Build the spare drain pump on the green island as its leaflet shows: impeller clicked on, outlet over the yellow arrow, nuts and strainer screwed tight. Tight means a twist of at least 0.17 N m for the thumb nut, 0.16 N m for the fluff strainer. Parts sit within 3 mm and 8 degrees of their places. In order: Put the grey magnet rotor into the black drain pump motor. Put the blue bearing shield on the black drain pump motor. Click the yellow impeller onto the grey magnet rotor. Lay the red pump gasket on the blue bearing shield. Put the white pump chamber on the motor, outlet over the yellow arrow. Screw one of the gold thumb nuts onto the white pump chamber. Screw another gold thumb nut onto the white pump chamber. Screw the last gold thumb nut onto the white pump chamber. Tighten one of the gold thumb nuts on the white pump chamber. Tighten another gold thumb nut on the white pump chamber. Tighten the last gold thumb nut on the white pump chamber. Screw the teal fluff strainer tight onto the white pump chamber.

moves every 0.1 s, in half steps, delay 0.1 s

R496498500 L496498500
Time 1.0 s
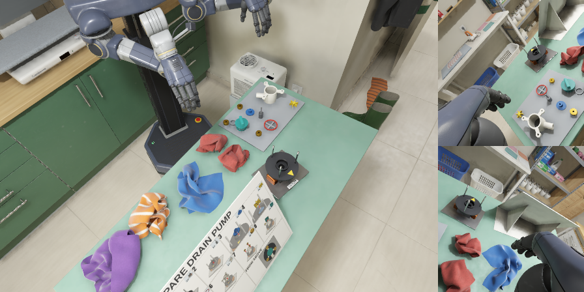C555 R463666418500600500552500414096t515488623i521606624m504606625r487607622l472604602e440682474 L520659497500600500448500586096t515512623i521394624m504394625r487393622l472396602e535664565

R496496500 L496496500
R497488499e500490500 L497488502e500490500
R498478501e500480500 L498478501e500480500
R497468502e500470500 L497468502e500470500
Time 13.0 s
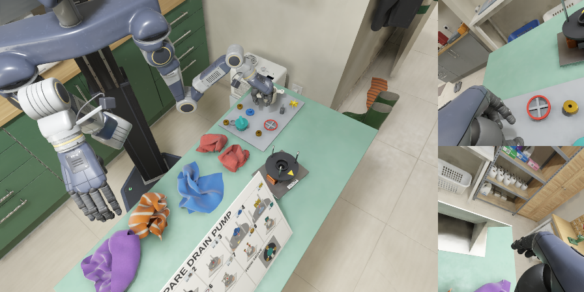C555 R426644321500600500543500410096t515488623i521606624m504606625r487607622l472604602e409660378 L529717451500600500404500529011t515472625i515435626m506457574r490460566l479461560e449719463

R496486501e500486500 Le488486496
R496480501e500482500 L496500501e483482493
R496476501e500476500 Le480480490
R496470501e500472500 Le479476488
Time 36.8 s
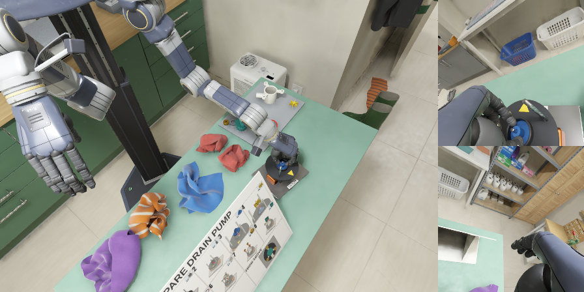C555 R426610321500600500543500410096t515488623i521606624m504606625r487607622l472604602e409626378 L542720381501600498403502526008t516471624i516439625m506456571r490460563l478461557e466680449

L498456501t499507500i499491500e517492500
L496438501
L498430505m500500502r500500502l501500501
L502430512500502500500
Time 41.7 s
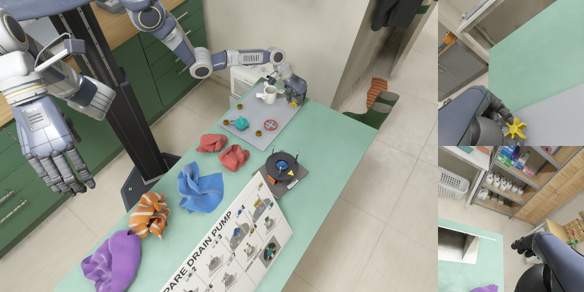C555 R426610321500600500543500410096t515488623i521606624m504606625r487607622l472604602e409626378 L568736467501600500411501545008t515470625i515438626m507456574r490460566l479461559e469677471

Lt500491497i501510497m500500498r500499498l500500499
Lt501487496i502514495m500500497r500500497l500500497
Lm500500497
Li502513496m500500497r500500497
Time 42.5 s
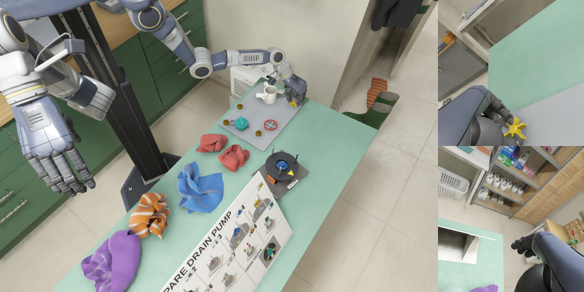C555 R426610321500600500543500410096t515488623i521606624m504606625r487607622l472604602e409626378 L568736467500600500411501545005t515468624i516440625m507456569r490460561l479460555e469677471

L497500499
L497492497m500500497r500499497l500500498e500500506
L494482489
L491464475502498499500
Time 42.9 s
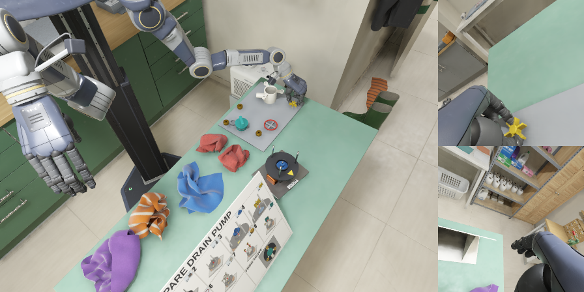C555 R426610321500600500543500410096t515488623i521606624m504606625r487607622l472604602e409626378 L567735466500600500411500545005t515468624i516440625m507456565r491459558l479460553e469677471

L486452458500496500500m500499498r499499499l500499499
L480442441500496500500
L477438428500494500500
L474438418500494500500r500499499l500499499
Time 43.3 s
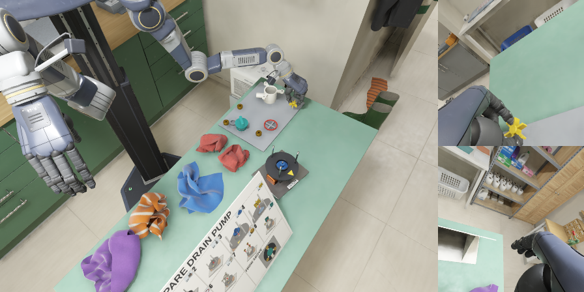C555 R426610321500600500543500410096t515488623i521606624m504606625r487607622l472604602e409626378 L564724456500600500410500543006t515468624i516440625m507455563r490458557l479459552e465680468

L472442414500494500500
L471446411500494500500
L470448409498494501500
L470448409498494501500
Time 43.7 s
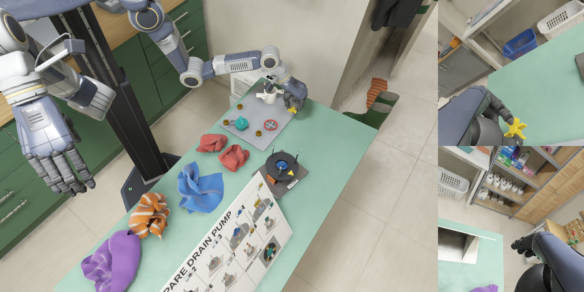C555 R426610321500600500543500410096t515488623i521606624m504606625r487607622l472604602e409626378 L558712436501600500407501538006t515468624i516440625m507455563r490458556l478458551e461682463

L470452409501494502500
L472456406500494500500e523492486
L471458404500494500500
L469460405500494500500
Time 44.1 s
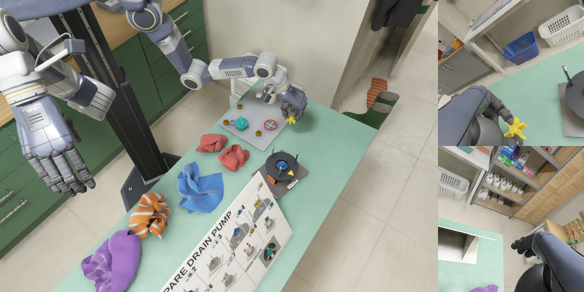C555 R426610321500600500543500410096t515488623i521606624m504606625r487607622l472604602e409626378 L552702415501600500406500533006t515468624i516440625m507455563r490458556l478458551e464681459

L468466403498494501500
L468478403498494501500
L470490407500494500500
L473504423500496500500
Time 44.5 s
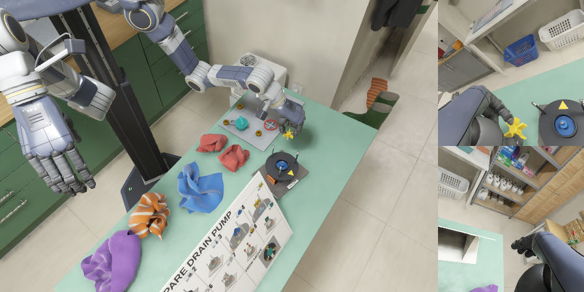C555 R426610321500600500543500410096t515488623i521606624m504606625r487607622l472604602e409626378 L546696393500600500404500529006t515468624i516440625m507455563r490458556l478458551e470679453

L479512440500496500500
L485516463
L491516480
hold
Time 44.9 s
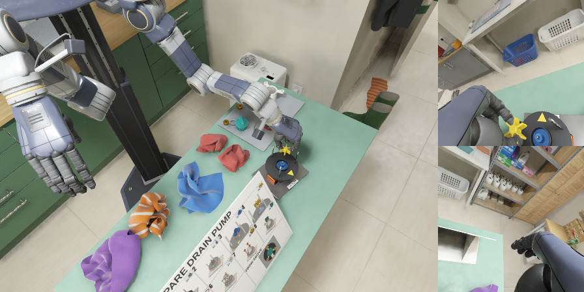C555 R426610321500600500543500410096t515488623i521606624m504606625r487607622l472604602e409626378 L542699381500600501403500526006t515468624i516440625m507455563r490458556l478458551e472677447

L496500499
hold
hold
L496502501t502486496i502513496r500499500
L496506501t503483494i503516494
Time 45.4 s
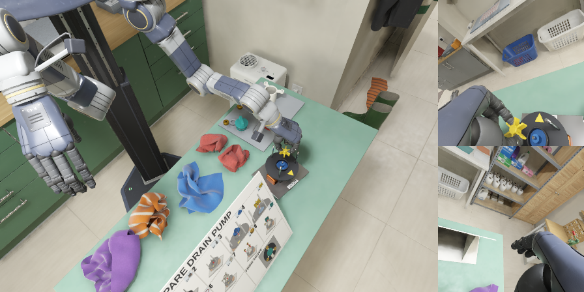C555 R426610321500600500543500410096t515488623i521606624m504606625r487607622l472604602e409626378 L542700380500600500404500526005t515468624i516440626m507455563r490458556l478458551e472677446

L496516501499498498500t503482494i503517494
L496526501
L496538501
L496546501
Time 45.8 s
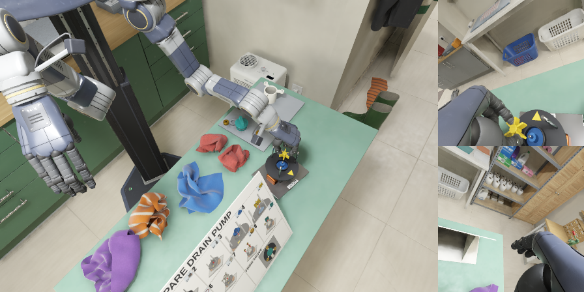C555 R426610321500600500543500410096t515488623i521606624m504606625r487607622l472604602e409626378 L542705380501600500403501525005t516467624i516440626m507455563r490457556l478458551e470678447

L496546501t501483494i503518493
L496544501e494504508
L496534501
L499522503
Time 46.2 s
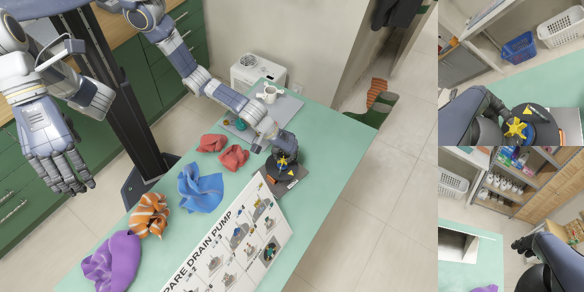C555 R426610321500600500543500410096t515488623i521606624m504606625r487607622l472604602e409626378 L542715380501600500403501526004t515467624i516441625m507455563r490457556l478458551e468680449

L497520503
L497520503
hold
hold
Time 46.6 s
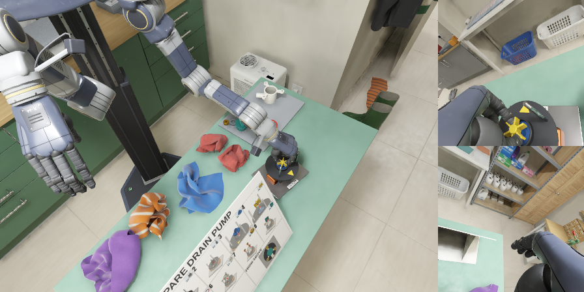C555 R426610321500600500543500410096t515488623i521606624m504606625r487607622l472604602e409626378 L542718380501600500403501525004t515467624i516441625m507455563r490457556l478458551e467680449

hold
L496496501
L496492501
L496486501
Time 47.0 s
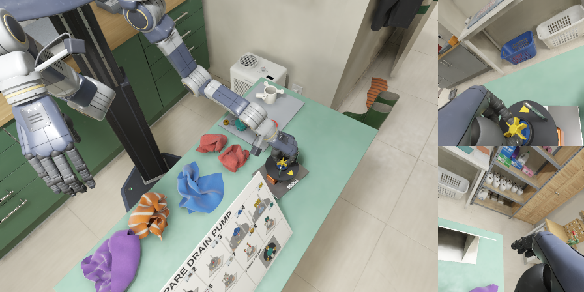C555 R426610321500600500543500410096t515488623i521606624m504606625r487607622l472604602e409626378 L542718380501600500403501525004t515467624i516441625m507455563r490457556l478458551e467680449

L496484501
L496486501
L497492503
hold
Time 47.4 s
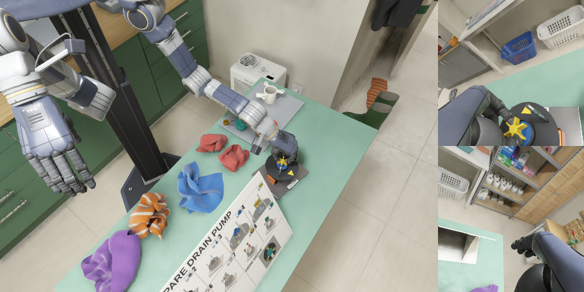C555 R426610321500600500543500410096t515488623i521606624m504606625r487607622l472604602e409626378 L542716380501600500403501525004t515467624i516441625m507455563r490457556l478458551e467680449

Lt503483494i502516494
R496500501
L498502501
L498506501
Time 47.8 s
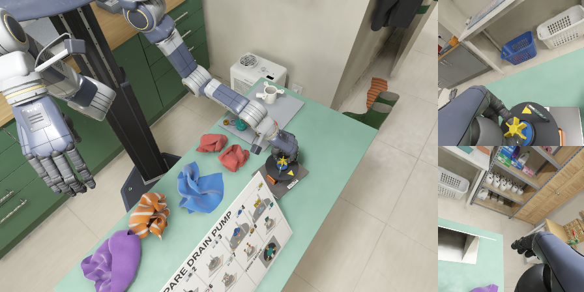C555 R426610321500600500543500410096t515488623i521606624m504606625r487607622l472604602e409626378 L542716380501600500403501525004t516467624i516441625m507455563r490457556l478458551e467680449

L496508501
L496506501
L496502501
L496500501
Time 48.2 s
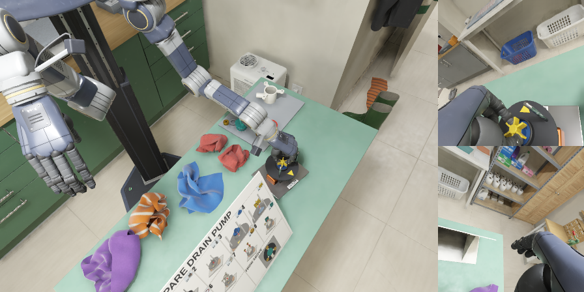C555 R426610321500600500543500410096t515488623i521606624m504606625r487607622l472604602e409626378 L542718380501600500403501525004t516467624i516441625m507455563r490457556l478458551e467680449

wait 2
Lt501491498i501508498
Lt500501500i500501500
Lt500502500i500499500
Lt500503500i500498500
Lt500504500i499496500
Lt500506500i499492500m500500502r500501502l500501501
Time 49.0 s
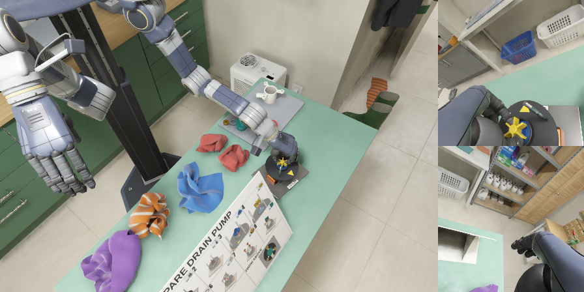C555 R426610321500600500543500410096t515488623i521606624m504606625r487607622l472604602e409626378 L542718380501600500403501525007t516469624i516440625m507455563r490457556l478458551e467680449

Lt499507500i499491500m500499504r500503503l501503503
Lt500503500i500492499m500501504r500501505l500501504
L498496501t499501500i500497500m499502507r500501504l500501503
Lt500499500i500501500m499502506l500501506
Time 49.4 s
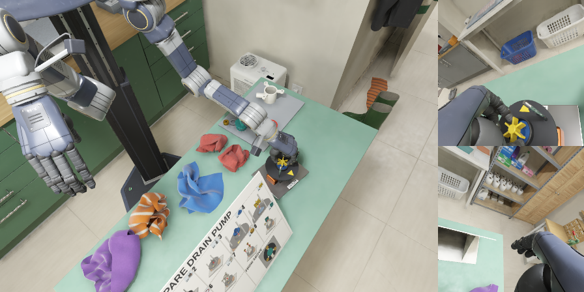C555 R426610321500600500543500410096t515488623i521606624m504606625r487607622l472604602e409626378 L542718380501600500403501525018t515476624i515431625m507455566r490459559l478460553e467680449

Lm500500506r500500502
Lm500500502r500500502
Lm500500502r500500502
Lr500500502
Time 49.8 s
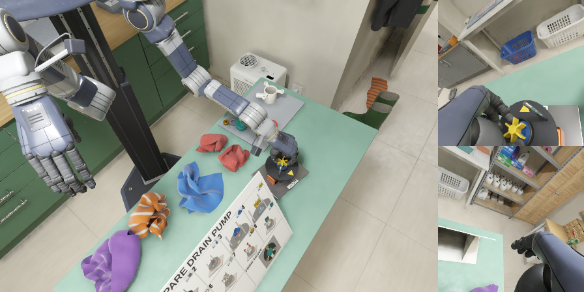C555 R426610321500600500543500410096t515488623i521606624m504606625r487607622l472604602e409626378 L542718380501600500403501525016t515475624i515431625m506457573r490459563l478461559e467680449

Lr500500502
L496494501t500510500i500491500r500500502
L496486501t500511500i500489500
L498472501t500508500i500492500r500501501
L498456501t500511500i500489500
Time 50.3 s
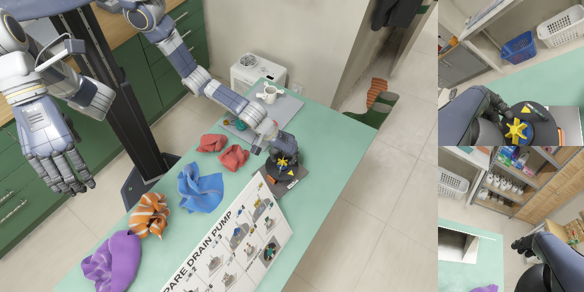C555 R426610321500600500543500410096t515488623i521606624m504606625r487607622l472604602e409626378 L542716380501600500403501525028t515483624i515423625m506457574r490459565l478461559e467680449

L497442503t500513500i500488500
L497432510
L496432525
L496442544500502500500
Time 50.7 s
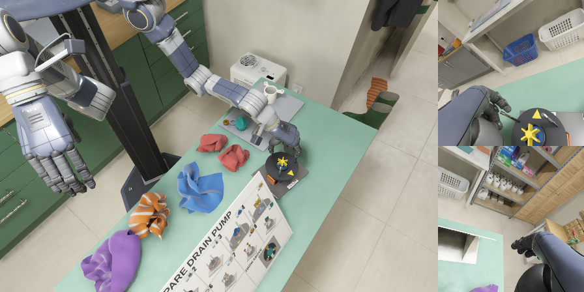C555 R426610321500600500543500410096t515488623i521606624m504606625r487607622l472604602e409626378 L541703382501600500403501525047t515496624i515410625m506457574r490460566l478461559e469679448

L495464565
L494488585e470514536
L491512596
L492530600500502500500
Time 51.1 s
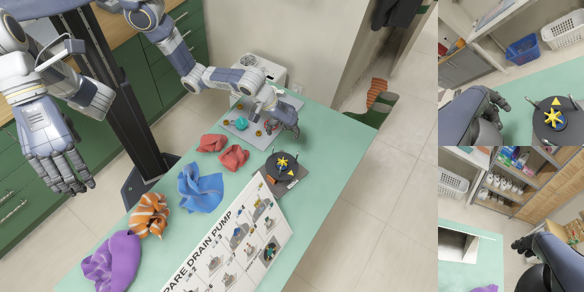C555 R426610321500600500543500410096t515488623i521606624m504606625r487607622l472604602e409626378 L541697398501600500404501526049t515497624i515410625m506457574r490460566l478461559e466681453

L491542596
L492550594503502501500
L494556591
L495560589500502500500
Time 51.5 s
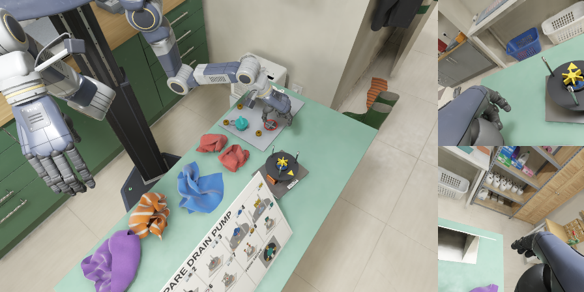C555 R426610321500600500543500410096t515488623i521606624m504606625r487607622l472604602e409626378 L540708419500600500404500528049t515497624i515410625m506457574r490460566l478461559e451685458

L493562579
L493558566
L494546549
L495534529
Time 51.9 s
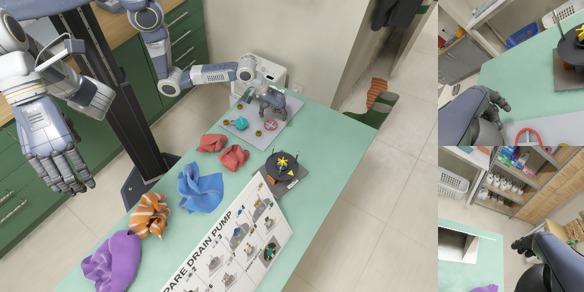C555 R426610321500600500543500410096t515488623i521606624m504606625r487607622l472604602e409626378 L539721435500600500404500529049t515497624i515410625m506457574r490460566l478461559e440686458

L496520514
L498506505
hold
hold
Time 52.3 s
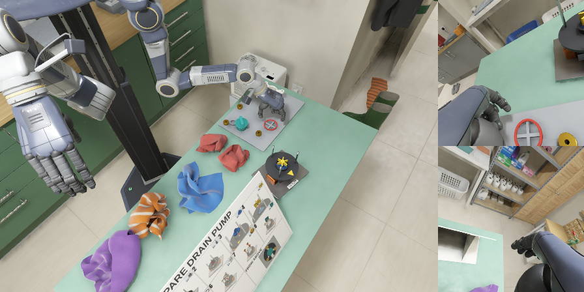C555 R426610321500600500543500410096t515488623i521606624m504606625r487607622l472604602e409626378 L539725438500600500404500529049t515497624i515410625m506457574r490460566l478461559e438686457

L496504501
L496512501
L496524501
L498530501
L498534501
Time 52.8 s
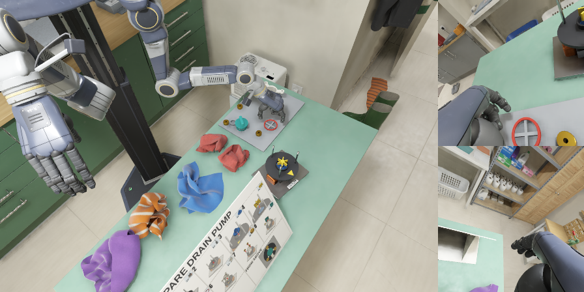C555 R426610321500600500543500410096t515488623i521606624m504606625r487607622l472604602e409626378 L539728438500600500404500529049t515497624i515410625m506457574r490460566l478461559e438687457

L498532501
L496522501
L497512503
hold
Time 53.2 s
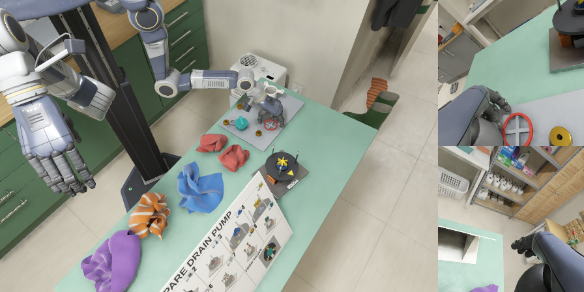C555 R426610321500600500543500410096t515488623i521606624m504606625r487607622l472604602e409626378 L539735438500600500404500529049t515497624i515410625m506457574r490460566l478461559e437687457

hold
Lt500494500i500504500
Lt500493500i500505500
Li500505500
Lt500495500i500505500
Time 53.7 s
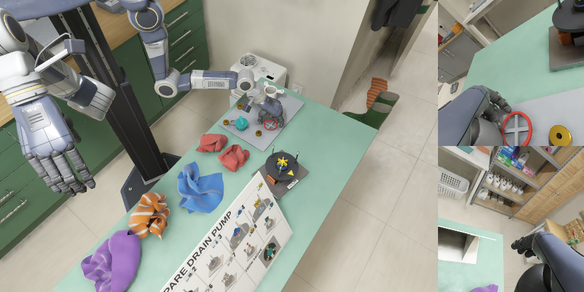C555 R426610321500600500543500410096t515488623i521606624m504606625r487607622l472604602e409626378 L539736438500600500404500529043t515493624i515413625m506457574r490460566l478461559e437687457

Lt500495500i500505500
Li500505500
Lt500496500i500505500
Lt500498500i500504500
Lt500495500i500505500m500500497r500500497l501499498
hold
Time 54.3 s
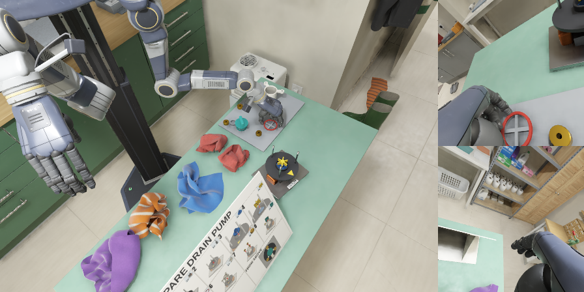C555 R426610321500600500543500410096t515488623i521606624m504606625r487607622l472604602e409626378 L539736438500600500404500529036t515488624i515419625m506457574r490460566l478461559e437687457

Lt501494500i501506500m500500497r500500497l501499497
Lm500500497r500500497
Lm500500497l500500498
Lt500494500m500500497r500499498l500500498
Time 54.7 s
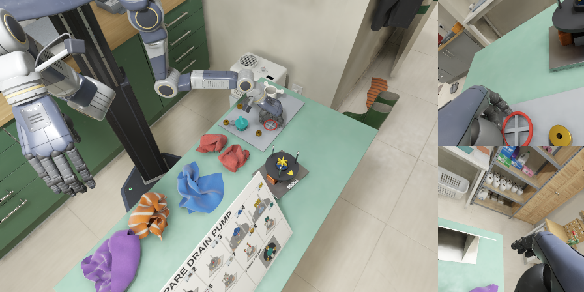C555 R426610321500600500543500410096t515488623i521606624m504606625r487607622l472604602e409626378 L539736438500600500404500529035t515488624i515419626m506457570r490460562l479460556e437687457

L497488499
L497476497
L499456492m500499499r499499498l500499499
L499438484
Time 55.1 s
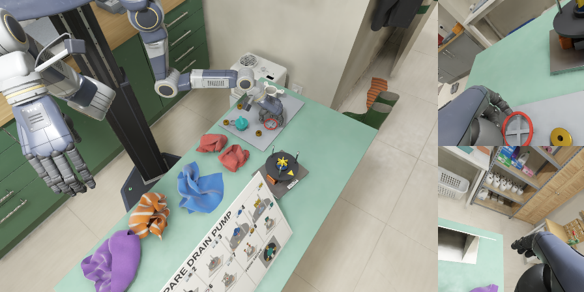C555 R426610321500600500543500410096t515488623i521606624m504606625r487607622l472604602e409626378 L539732438500600500404500528035t515488625i515419626m506457567r491459560l479460555e437687457

L500422470
L499414456
L500416441
L503422429500498500500e559494511
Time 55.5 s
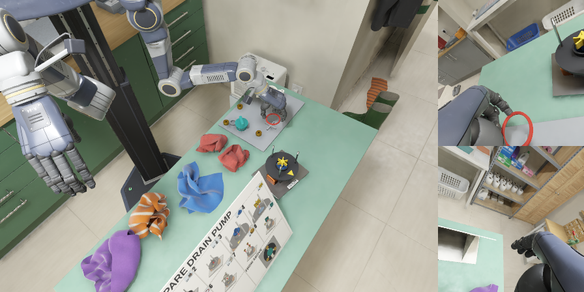C555 R426610321500600500543500410096t515488623i521606624m504606625r487607622l472604602e409626378 L539715430501600500404501528035t515488625i515419626m506456566r490459559l478459554e441686457

L502430421
L502440415
L503450404
L502460402501498502500
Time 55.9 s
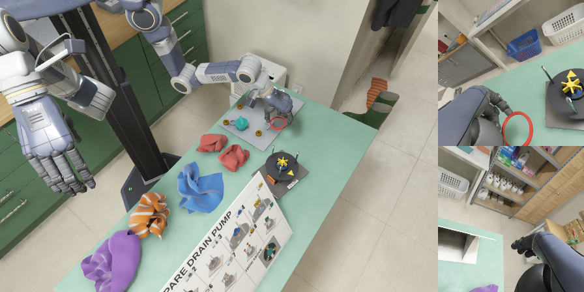C555 R426610321500600500543500410096t515488623i521606624m504606625r487607622l472604602e409626378 L540701411501600500404500527035t515488625i515419626m506456566r490459559l478459554e455684458

L502476402
L503490404
L501502417497500499500
L501510436
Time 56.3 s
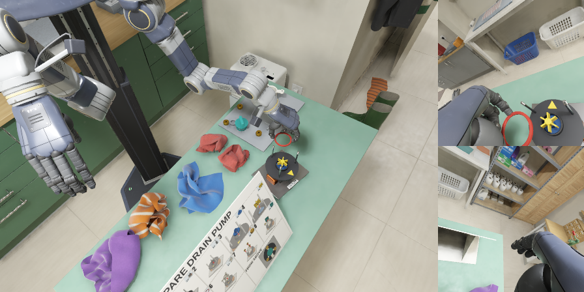C555 R426610321500600500543500410096t515488623i521606624m504606625r487607622l472604602e409626378 L541697389500600501404499527035t515488625i515419626m506456566r490459559l478459554e469679451

L499514460
L497514480
L497508492
hold
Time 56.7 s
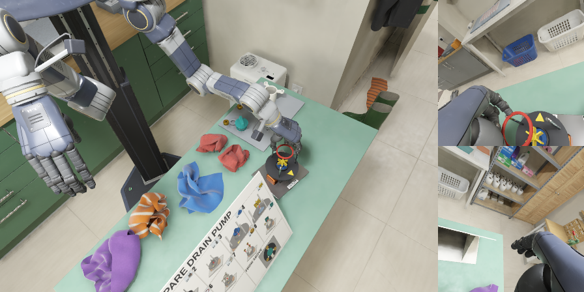C555 R426610321500600500543500410096t515488623i521606624m504606625r487607622l472604602e409626378 L542700381500600500404500526035t515488625i515419626m506456566r490459559l478459554e472677447

hold
hold
L499504503
L499510503
L497524503e498500507
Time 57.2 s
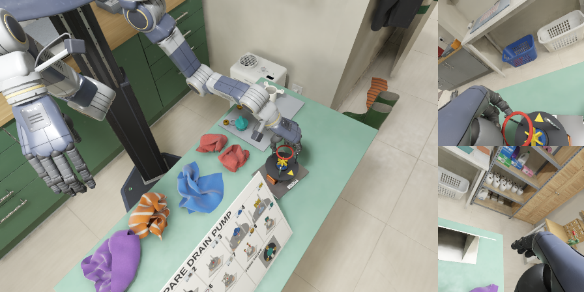C555 R426610321500600500543500410096t515488623i521606624m504606625r487607622l472604602e409626378 L542701381500600500404500526035t515488625i515419626m506456566r490459559l478459554e472678447

L497538503
L497552503
L496560501
L498558501
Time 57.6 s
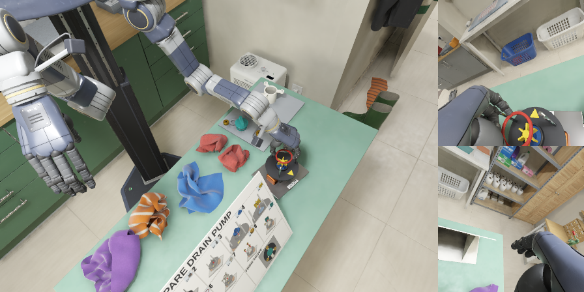C555 R426610321500600500543500410096t515488623i521606624m504606625r487607622l472604602e409626378 L542709381500600500404500526035t515488625i515419626m506456566r490459559l478459554e469679449

L496550501
L496534501
L496518501500498500500
hold
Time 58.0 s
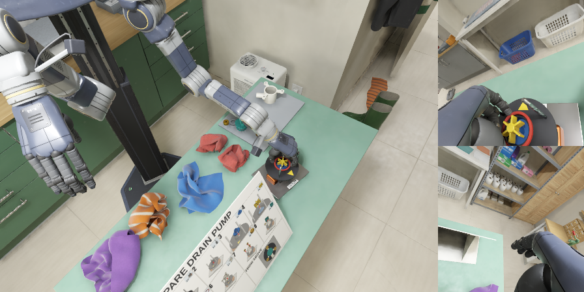C555 R426610321500600500543500410096t515488623i521606624m504606625r487607622l472604602e409626378 L542721381500600500404500526035t515488625i515419626m506456566r490459559l478459554e466680449

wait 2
Lt500497500i500503500
Lt500501500i500501500
Lt500502500i500498500
Lt500503500i500497500
Lt500504500i500496500
